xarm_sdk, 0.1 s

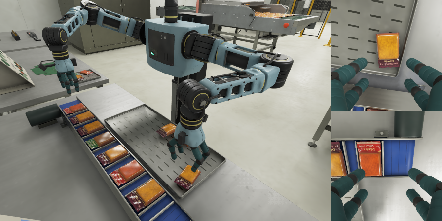R 525 -152 1013, 0 0 -100, 1 -100 0, 63, tips 19 -40 131, 19 40 131, -19 40 131, -19 -39 131. L 375 457 947, 1 0 -100, -18 98 0, 58, tips 19 37 131, 19 -37 131, -19 -37 131, -19 37 131. Base. Camera 695 732 1388, -54 -65 -54, -77 64 1
right.set_servo_cartesian([525.1, -151.7, 1013.2, -180.0, 0.0, 0.4])
right.set_gripper_position(483)
right.move_thumb(18.6, -39.7, 130.9)
right.move_index(18.6, 39.9, 131.1)
right.move_middle(-18.6, 40.0, 131.1)
right.move_ring(-18.6, -39.5, 131.2)
left.set_servo_cartesian([374.5, 457.2, 947.4, 179.9, 0.5, -169.6])
left.set_gripper_position(439)
left.move_thumb(18.6, 36.9, 130.8)
left.move_index(18.6, -36.9, 131.1)
left.move_middle(-18.6, -36.9, 131.1)
left.move_ring(-18.6, 36.7, 131.1)
base.move(0.0, 0.0, 0.0)

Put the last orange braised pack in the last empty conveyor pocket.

right.set_servo_cartesian([525.8, -151.8, 1012.9, -180.0, 0.0, 0.4])
right.set_gripper_position(487)
right.move_thumb(18.6, -40.2, 130.9)
right.move_index(18.6, 40.8, 131.1)
right.move_middle(-18.6, 40.8, 131.1)
right.move_ring(-18.6, -40.5, 131.1)
left.set_servo_cartesian([351.4, 455.3, 915.9, 179.7, -0.2, -166.8])
left.set_gripper_position(443)
left.move_thumb(18.6, 36.6, 130.8)
left.move_index(18.6, -37.0, 131.1)
left.move_middle(-18.6, -36.6, 131.1)
left.move_ring(-18.6, 37.0, 131.1)
base.move(0.1, 0.0, 0.0)
